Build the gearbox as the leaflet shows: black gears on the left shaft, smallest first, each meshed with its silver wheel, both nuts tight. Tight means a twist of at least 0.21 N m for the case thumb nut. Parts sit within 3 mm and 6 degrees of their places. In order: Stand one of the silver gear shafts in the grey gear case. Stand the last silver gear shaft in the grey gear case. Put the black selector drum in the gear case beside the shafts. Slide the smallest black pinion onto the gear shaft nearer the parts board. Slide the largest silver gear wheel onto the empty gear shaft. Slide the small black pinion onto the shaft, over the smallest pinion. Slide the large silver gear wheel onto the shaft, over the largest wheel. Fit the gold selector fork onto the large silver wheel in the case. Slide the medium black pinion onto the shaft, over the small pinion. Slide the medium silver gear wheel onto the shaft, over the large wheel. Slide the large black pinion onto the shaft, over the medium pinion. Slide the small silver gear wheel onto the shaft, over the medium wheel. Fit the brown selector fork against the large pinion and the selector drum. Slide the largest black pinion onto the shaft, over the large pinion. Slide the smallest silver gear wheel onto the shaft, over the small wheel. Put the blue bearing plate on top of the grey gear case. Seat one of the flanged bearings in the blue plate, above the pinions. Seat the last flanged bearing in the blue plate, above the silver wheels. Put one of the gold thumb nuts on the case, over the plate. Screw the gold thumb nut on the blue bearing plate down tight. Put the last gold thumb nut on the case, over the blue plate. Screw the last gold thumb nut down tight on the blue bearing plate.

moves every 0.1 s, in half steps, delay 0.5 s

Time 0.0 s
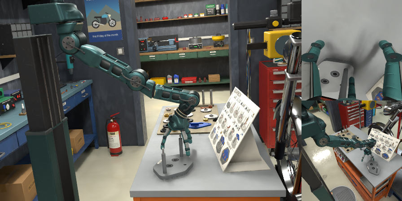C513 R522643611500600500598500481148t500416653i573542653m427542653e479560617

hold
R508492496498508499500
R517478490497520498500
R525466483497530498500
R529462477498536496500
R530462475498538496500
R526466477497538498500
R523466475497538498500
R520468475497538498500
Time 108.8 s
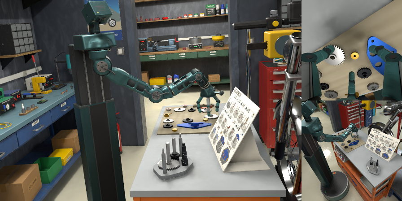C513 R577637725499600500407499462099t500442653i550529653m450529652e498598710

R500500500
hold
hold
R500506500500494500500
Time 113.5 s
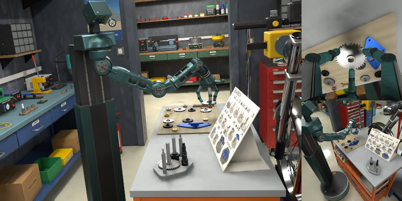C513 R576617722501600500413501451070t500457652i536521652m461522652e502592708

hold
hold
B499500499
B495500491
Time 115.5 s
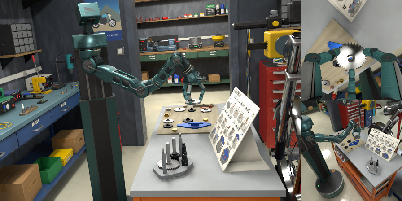C513 R547605681500600500401500488070t500457652i536521652m461523652e481588698

B559497441
B556497445
B549498452
B538498462
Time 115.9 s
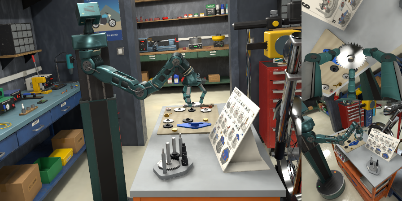C513 R545605662500600499400500495070t500457652i536521652m461523652e480588683

B524499476
B510500491
R505492514
hold
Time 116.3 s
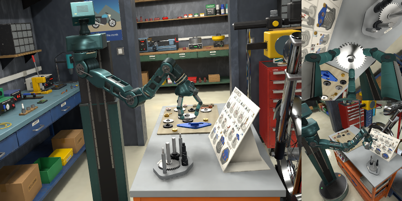C513 R530606613500600500401500512070t500457652i536521652m461523652e470588646

hold
hold
hold
hold
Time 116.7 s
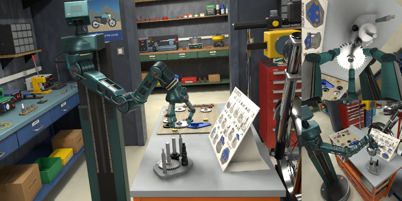C513 R520606591500600501402500520070t500457652i536521652m461523652e463588629

R499496504
hold
hold
R483504493500506500500
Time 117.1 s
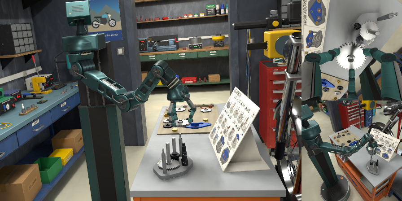C513 R522605593500600500402500520070t500457652i536521652m461523652e464588630

R465512487500512500500
R449520482500520500500
R439522478500524500500
R440524476500524500500
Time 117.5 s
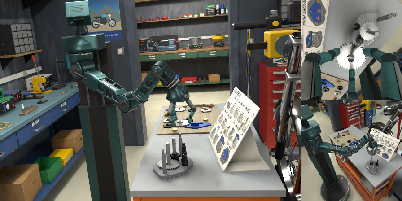C513 R522605593500600500402500520070t500457652i536521652m461523652e464588630

R449520478502520501500
R462516485502514501500
R474510491500510500500
R486504495
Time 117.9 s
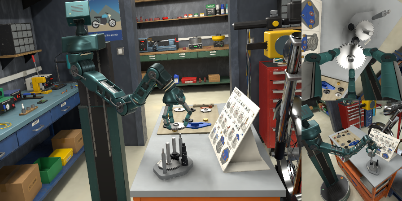C513 R515608591500600500404500528070t500457652i536521652m461523652e460593630

R496498499
hold
hold
R504498481
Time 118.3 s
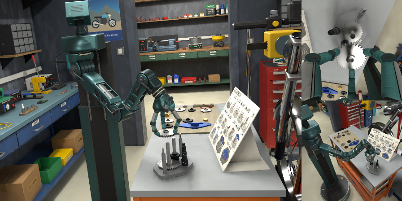C513 R504613586500600500409500542070t500457652i536521652m461523652e454599629

R507498460
R509498447
R510500445
R508504459
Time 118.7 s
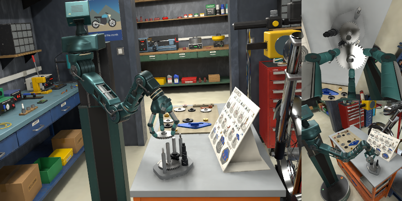C513 R503614586500600500410500544070t500457652i536521652m461523652e453601629

R504510478
R502512494
R500512500
R499514502
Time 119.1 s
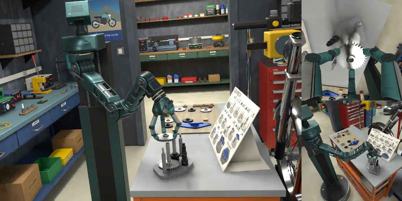C513 R504614577500600501410499544070t500457652i536521652m461523652e453596625

R499514502
R499508502
hold
hold
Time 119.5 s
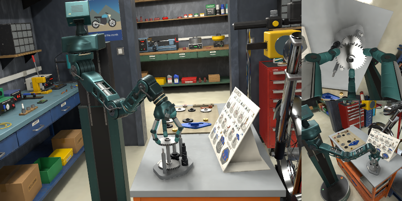C513 R505617573500600500410500544070t500457652i536521652m461523652e453594623

hold
hold
R500520500
R501544498
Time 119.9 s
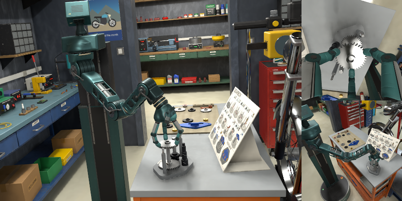C513 R505620573500600500410500544070t500457652i536521652m461523652e452595624

R500560500
R499560502
R496552502
R497536500
R498524499
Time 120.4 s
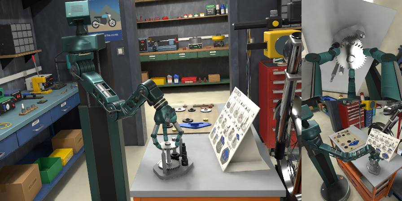C513 R505623573500600500410500544070t500457652i536521652m461523652e452596624

R500518500
hold
R500500500
hold
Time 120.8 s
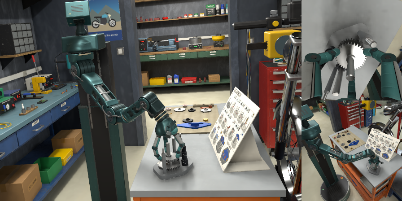C513 R505636573500600500410500544070t500457652i536521652m461523652e450602627

hold
R500498500t500521495i474485491m528484491
Rt500510498i486492496m516491496
Rt500498500i501500500m502499500
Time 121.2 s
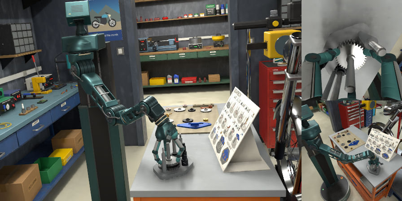C513 R505639573500600500410500544070t500457652i536521652m461523652e449603628

R502492501t500494500i506503500m497502500
R502472501t500493501i507504501m496502500
R499448502
R498428499t500499500i502501500m498501500
R498420499
R499430504500498503500
R503446517500494503500
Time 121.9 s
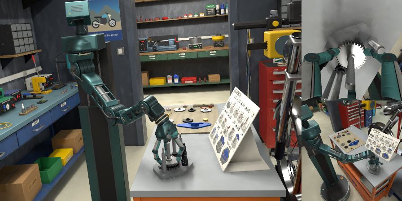C513 R505638573500600500410500544075t500454652i539523652m460523652e449603628

R514458542500482500500
R523464564500470500500
R528470580502464501500
R529476586502462501500
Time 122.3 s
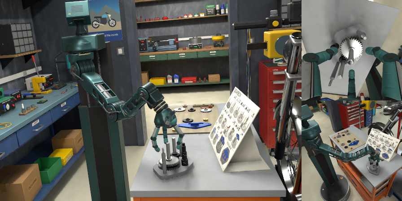C513 R505623572500600500410500544081t500451652i542524652m457525652e451598625

R531484590500460500500
R535488592502462501500
R535494595502462501500
R535498598503460500500t500503500i498499500m502499500
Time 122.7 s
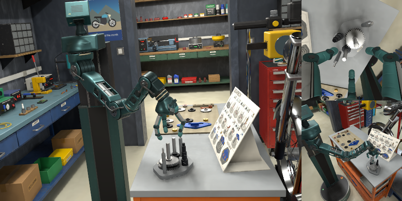C513 R509614583500600499404500529081t500451652i542524652m457525652e455595626

R535504602503462500500t500508500i493496500m507496500
R536506603500462500500t500512500i490494500m510494500
R535510602500462500500t500512500i490494500m510494500
R533510601502462501500t500502500i497498500m503498500
